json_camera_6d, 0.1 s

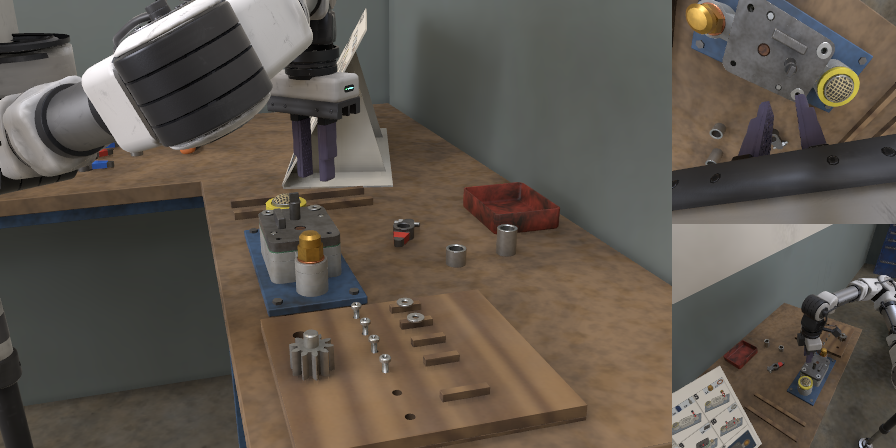R -25 -70 903, 4 93 36, -80 -19 57, 25. Base. Camera 383, -3 -93 -36
{"arm": {"position": [-0.025, -0.070, 0.903], "rotation": [-0.601, 0.306, -0.738, -0.798, -0.187, 0.572], "gripper": 0.025}, "base": [0.000, 0.000, 0.000]}

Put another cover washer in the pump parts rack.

{"arm": {"position": [-0.028, -0.056, 0.928], "rotation": [-0.540, 0.322, -0.778, -0.841, -0.166, 0.515], "gripper": 0.025}, "base": [0.000, 0.000, 0.000]}
